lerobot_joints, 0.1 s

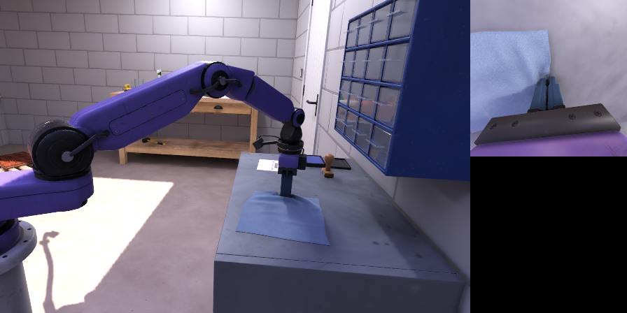R joints 14 -12 64 52 3 62 49, 667 -44 915, 5 4 -100, 79 61 6, 7. Camera 41 -550 1254, 62 73 -29, 77 -64 4
{"j1.pos": 14.3, "j2.pos": -12.3, "j3.pos": 64.1, "j4.pos": 51.6, "j5.pos": 2.6, "j6.pos": 61.6, "j7.pos": 48.7, "grip.pos": 7}

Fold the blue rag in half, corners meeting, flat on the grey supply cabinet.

{"j1.pos": 20.3, "j2.pos": -17.0, "j3.pos": 58.2, "j4.pos": 64.8, "j5.pos": 11.6, "j6.pos": 47.7, "j7.pos": 41.6, "grip.pos": 8}
